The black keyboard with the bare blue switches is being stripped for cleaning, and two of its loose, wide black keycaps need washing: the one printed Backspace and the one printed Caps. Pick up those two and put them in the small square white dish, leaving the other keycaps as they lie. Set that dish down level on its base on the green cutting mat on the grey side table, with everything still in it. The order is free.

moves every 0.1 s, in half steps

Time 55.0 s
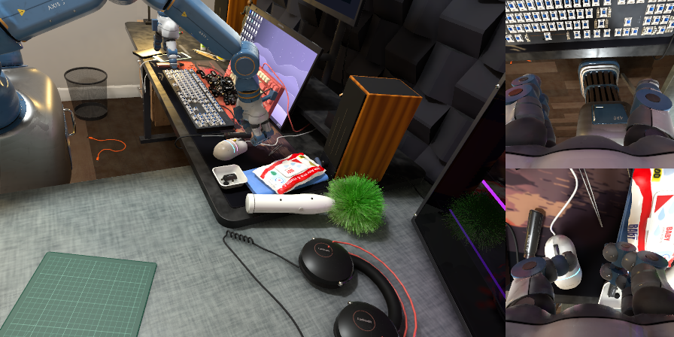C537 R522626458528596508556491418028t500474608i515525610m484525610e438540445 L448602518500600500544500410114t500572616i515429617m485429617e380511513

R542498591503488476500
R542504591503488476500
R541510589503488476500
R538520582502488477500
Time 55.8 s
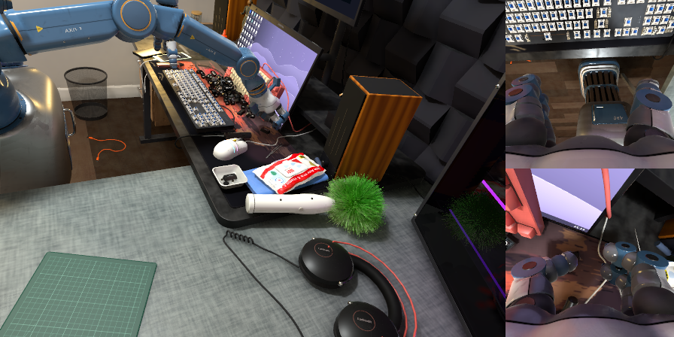C537 R537632491553583517563475426028t500474608i515525610m484525610e440563456 L448602518500600500544500410114t500572616i515429617m485429617e380511513

R504504507501498497500
R502500499
hold
hold
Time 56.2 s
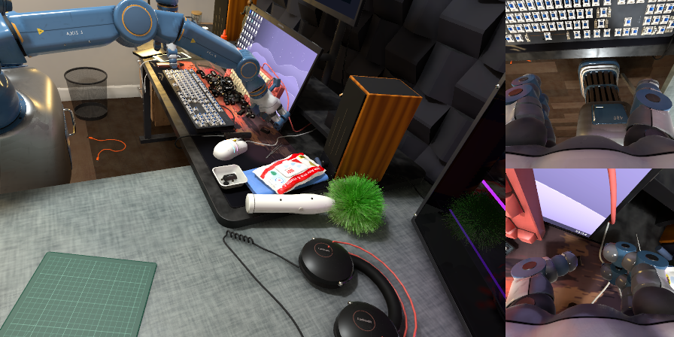C537 R538633492554582518563474427028t500474608i515525610m484525610e440565456 L448602518500600500544500410114t500572616i515429617m485429617e380511513

hold
R504508507
R506518512
R505524511499500503500
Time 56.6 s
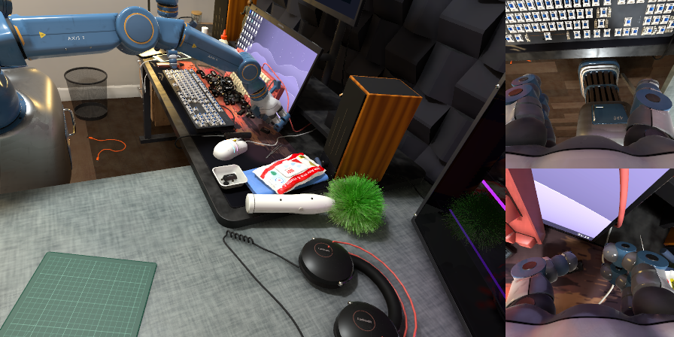C537 R539636494554583517563475427028t500474608i515525610m484525610e441569456 L448602518500600500544500410114t500572616i515429617m485429617e380511513

R505522509
R502522504
R500520500
R498514501
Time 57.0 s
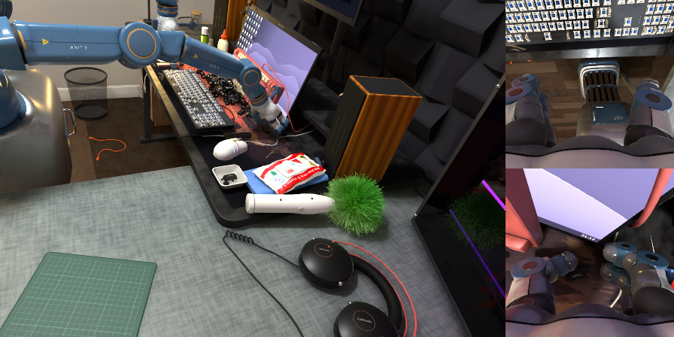C537 R539641495553583517563475427028t500474608i515525610m484525610e442577454 L448602518500600500544500410114t500572616i515429617m485429617e380511513

R498508501
R495504498
R489504492
R485504488
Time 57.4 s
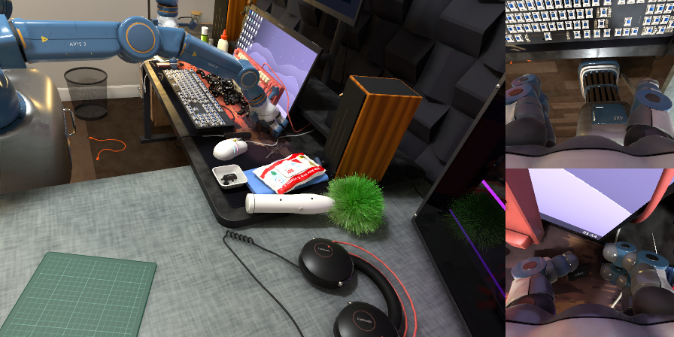C537 R538641494553583518563475427027t500475607i515525610m484525610e441574455 L448602518500600500544500410114t500572616i515429617m485429617e380511514

R482504487t500498501
R483504489
R484504490
R489504492t500497502
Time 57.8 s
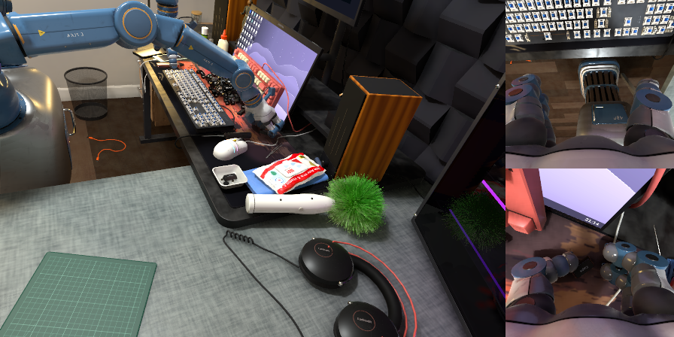C537 R535641492553583518563475427027t500475607i515525610m484525610e440566457 L447602518500600500544500410114t500572616i515429617m485429617e380511513

R493504495
hold
hold
hold
R495506494t500504501i500494500m500494500
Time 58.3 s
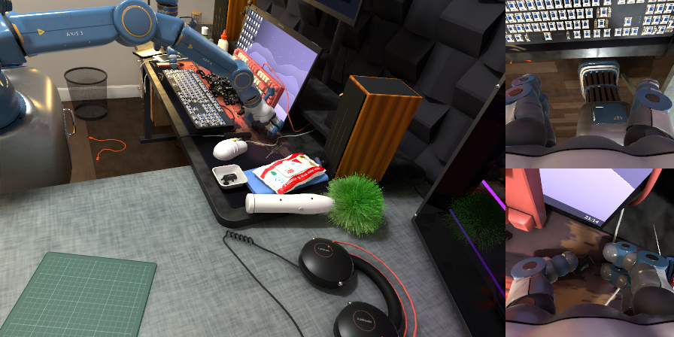C537 R535641492553583518563475427028t500474608i515525610m484525610e439565457 L447602518500600500544500410114t500572616i515429617m485429617e380511514

R492506493
R492504493t500505500
Rt500505500i500494499m500494499 L500500500
Rt500505500i500494499m500494499
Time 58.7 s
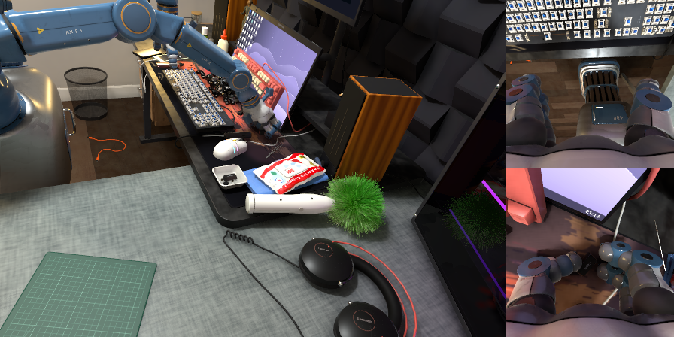C537 R534641491553583518563475427017t500480608i515519610m484520610e439563457 L448602518500600500544500410114t500572616i515429617m485429617e380511514

Rt500505500m500494499
R499500498t500505501i500495501m500495500
Rt500505500i500494502m500494502
Rt500505500i500494503m500494503
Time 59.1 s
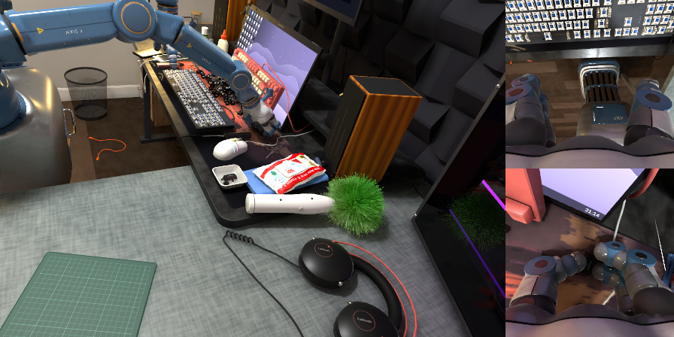C537 R533641490553583517563475427006t500485608i515514611m485514610e439563457 L447602518500600500544500410114t500572616i515429617m485429617e380511514

Rt500499499i500493500m500500499
R498504501t500501499i500497499m500498499
R494504505499500503500t500503498i500499498m501497498e493504508
R487498509498500505500i500500498m500496498e489502514
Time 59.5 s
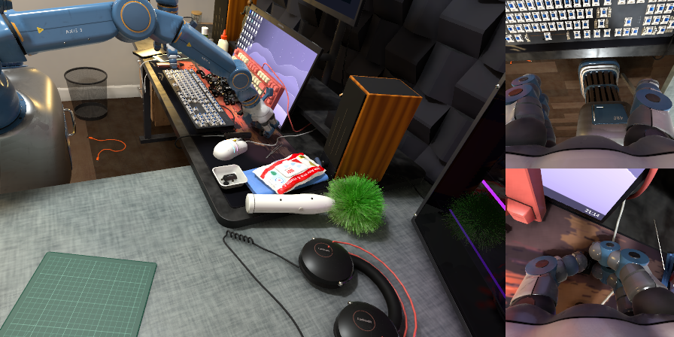C537 R533641491553583517563475427003t500486608i515509611m485514611e438563458 L448602518500600500544500410114t500572616i515429617m485429617e380511514

R478500514496500509500e491502514
R472500516496500513500e492502511
R469502514493500517500t500501499i500501500e494508510
R464504514492500520500
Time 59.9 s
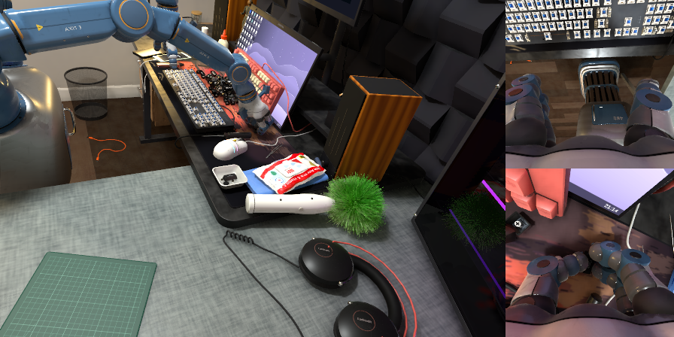C537 R528641494544589514566478428002t500487608i515509609m484514612e436564461 L447602518500600500544500410114t500572616i515429617m485429617e380511514

R461504511491500522500
R462504506490500523500
R467504501491500522500
R470504499493500522500
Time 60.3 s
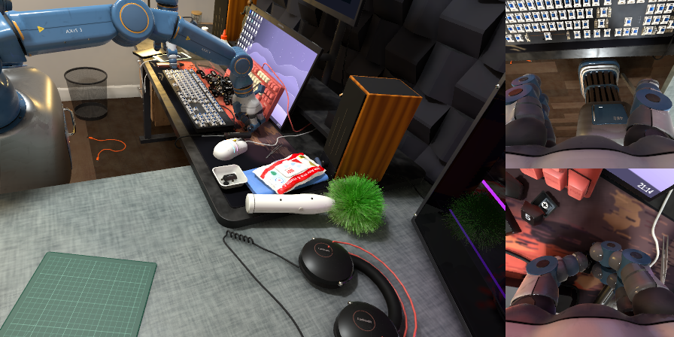C537 R520641496529595507569485429003t500486608i515509610m484514611e437566461 L447602518500600500544500410114t500572616i515429617m485429617e380511514

R476504497493500517500t500502499
R482504496495500512500
R490504498497500508500
Rm500495497
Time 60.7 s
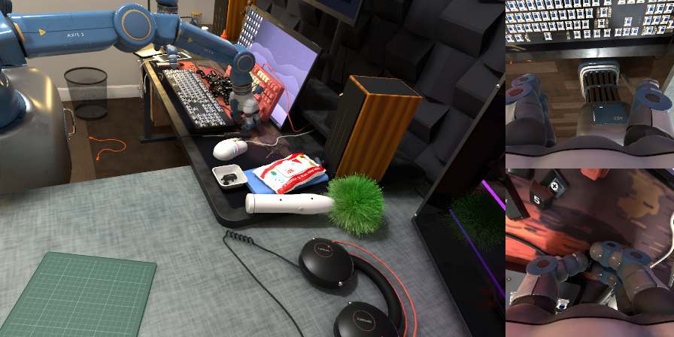C537 R516641495520598504570489430003t500486608i515509610m484514612e438570460 L447602518500600500544499410114t500572616i515429617m485429617e380511514

hold
hold
R496506497499516503500
R493506495499528503500
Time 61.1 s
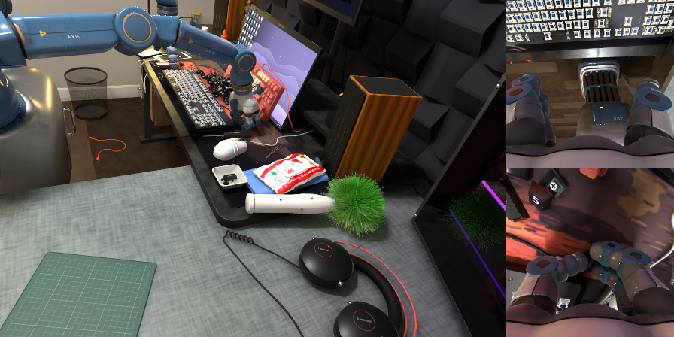C537 R516642495519598502567489426003t500486608i515509610m485514612e438571460 L447602518500600500544500410114t500572616i515429617m485429617e380511514

R493506495499524503500
R496504497499516503500
hold
R499504498
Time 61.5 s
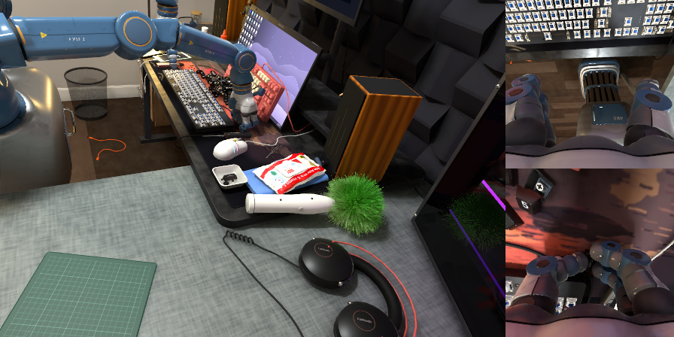C537 R515642495517599499557490419003t500486608i515509610m485514612e439573459 L447602518500600500544500410114t500572616i515429617m485429617e380511514

hold
hold
R499502498t500501500m499495497
R499500498501504502500m500498499
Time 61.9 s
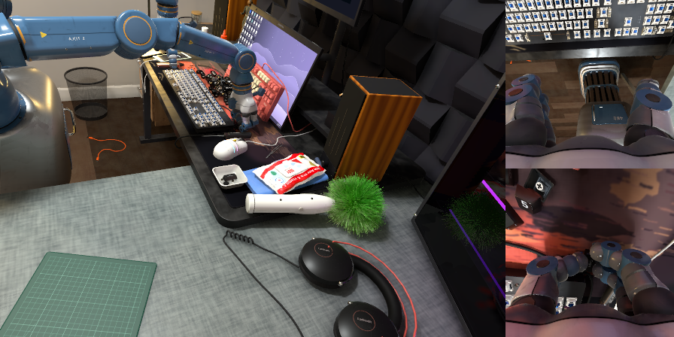C537 R515642494517599499557490419003t500486608i515509610m485514612e438572460 L447602518500600500544500410114t500572616i515429617m485429617e380511514

R496500497504510503500t500499500i500501499m500501499
R494500496505518504500t500498500i500502499m501502499
R494502496505526506500t500497500i500503499m500503499
R494504496505528506500t500497500i500504500m500503500
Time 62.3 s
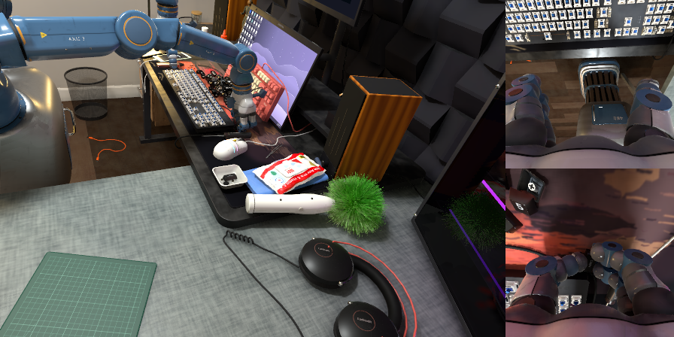C537 R514642494513599500546494411006t500485608i515511609m485516611e439573459 L447602518500600500544499410114t500572616i515429617m485429617e380511514

R495504496503522505500t500494500i500507500m500506500
R496506497502512504500t500489500i500511501m500510500
Rt500489500i500511501m500509499
R497506499t500490501i500511501m500508499
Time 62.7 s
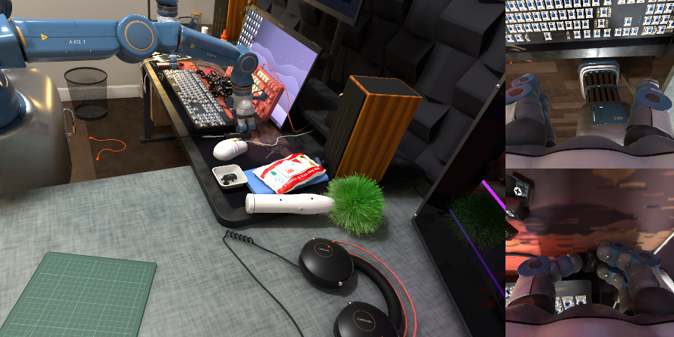C537 R513643493511599501536497407019t500478607i516519609m485522610e440574458 L447602518500600500544500410114t500572616i515429617m485429617e380511514

Rt500492501i500506500m500506499
Rt500493502i500502500m500503499
Rt500493502m499500500
Rt500494503m500498500
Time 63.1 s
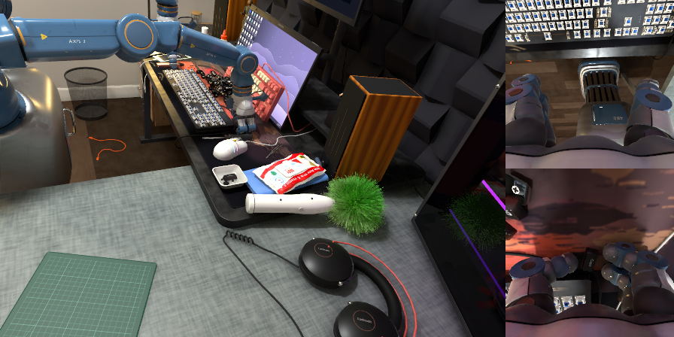C537 R513643493511599501536497407029t500474606i516524609m485527609e440574458 L447602518500600500544500410114t500572616i515429617m485429617e380511514

hold
Rt500496503m500498500
Rt500497503i500498500
R498502501500502500500t500502502m500497500
R496498502
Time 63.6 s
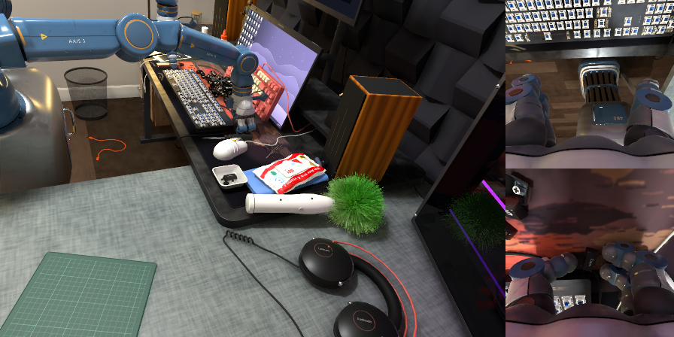C537 R513642493511599501536497407027t500474607i516523609m485524609e440574458 L447602518500600500544500410114t500572616i515429617m485429617e380511514

R496500500498502501500t500499501i499500500m500500501
R497504499t500502499i500497499m500498499
R498506496t500505497i500494498m500495498
R498506496t500508496i500492496m500493496
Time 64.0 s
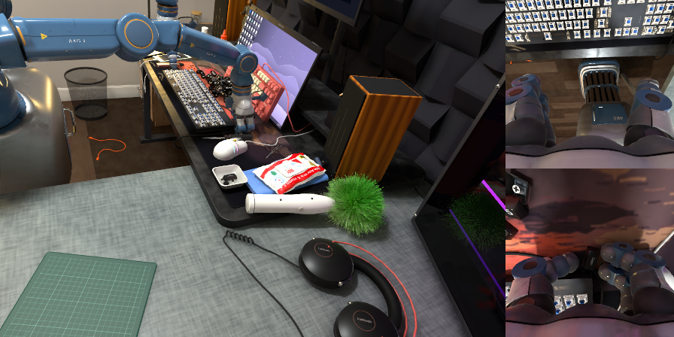C537 R512643493510599500535497406022t500476606i515521609m485522609e440573458 L447602518500600500544500410114t500572616i515429617m485429617e380511514

R499504498500500500500t500506497i500494497m500494497
R500502500t500504499i500497499m500496499
Rt500496504i500505503m500504503
hold
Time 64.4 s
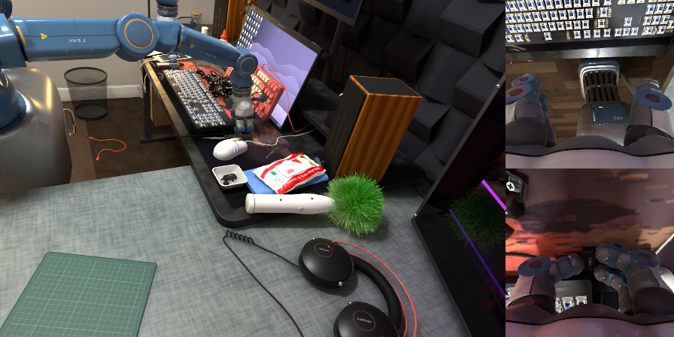C537 R512643493510600500535497406012t500482604i515516607m485517607e439573458 L447602518500600500544500410114t500572616i515429617m485429617e380511514

Ri500501503m500501503
Ri500497501m500497501
hold
Ri500495500m500495500
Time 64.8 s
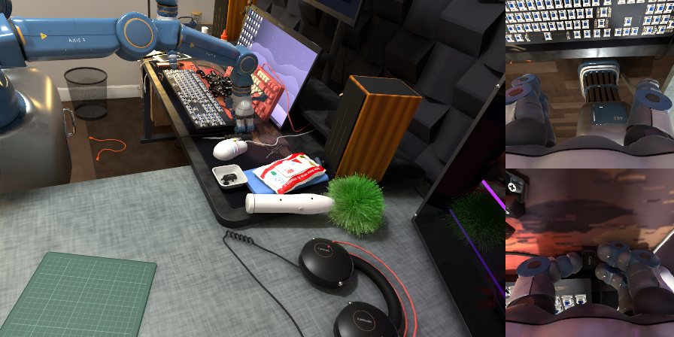C537 R512643493510599500535497406015t500480606i515517610m485518609e440573458 L447602518500600500544500410114t500572616i515429617m485429617e380511514

Ri500495500m500495500
Ri500494502m500495501
Ri500493502m500494503
Ri500493501m500494502
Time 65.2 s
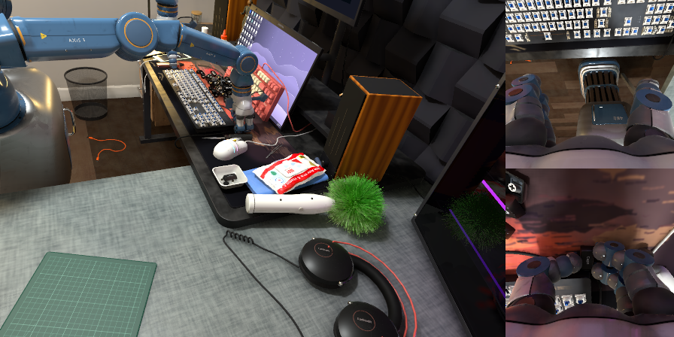C537 R512643493510599500535497406011t500479607i515512611m485513610e440573458 L447602518500600500544500410114t500572616i515429617m485429617e380511514

Ri500499499m500494501
Rt500501500i500499498m500499499
Rt500503499i500498498m500499498
hold
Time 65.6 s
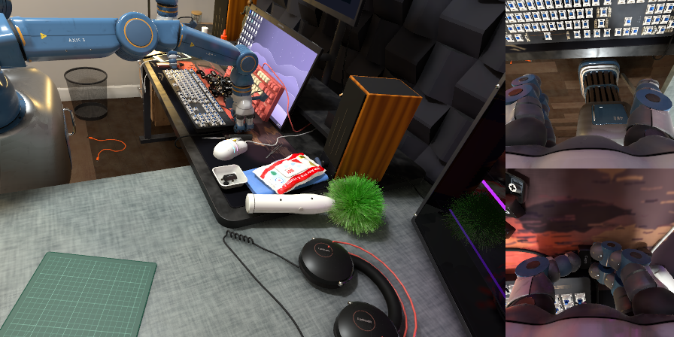C537 R512642493510599500535497406009t500478607i515510611m485510610e440573458 L447602518500600500544500410114t500572616i515429617m485429617e380511514

hold
R499504503
R499500503
R499496503
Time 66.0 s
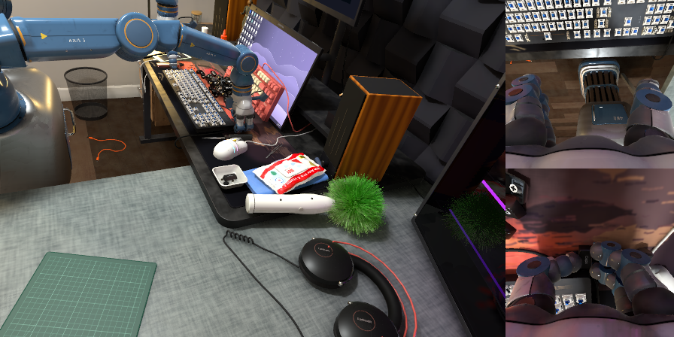C537 R513642493510600500535497406009t500479607i515510611m485511610e440573458 L447602518500600500544500410114t500572616i515429617m485429617e380511514

R497490504
R497484504
R496476502m500497499
R497472499t500501499i500499500
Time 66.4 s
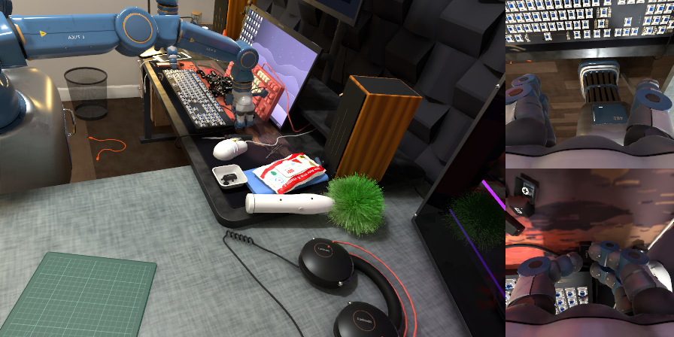C537 R512639493510599501535497406007t500480607i515508610m486511611e439571459 L448602518500600500544500410114t500572616i515429617m485429617e380511514

R497476499i500499500
R499482498
Rt500500502i500500501m500499502
Rt500503502i500498500m500497501
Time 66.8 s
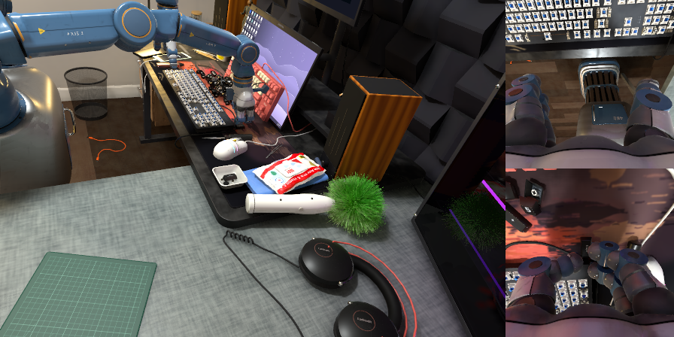C537 R512636493510600500535497406005t500480607i515508611m485509611e439568459 L448602518500600500544500410114t500572616i515429617m485429617e380511514

hold
Rt500504501
Rt500501500i500507499m500507499
Rt500494500i500515499m500513500
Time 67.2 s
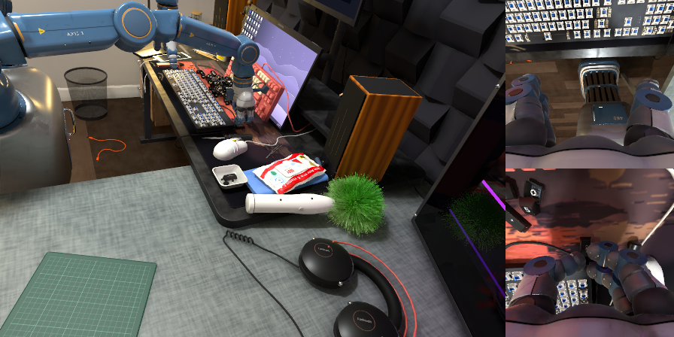C537 R512636493510600500535497406002t500483608i515508610m485509610e439568459 L448602518500600500544500410114t500572616i515429617m485429617e380511514

Rt500490500i500518499m500516500
hold
Rm500510499
hold
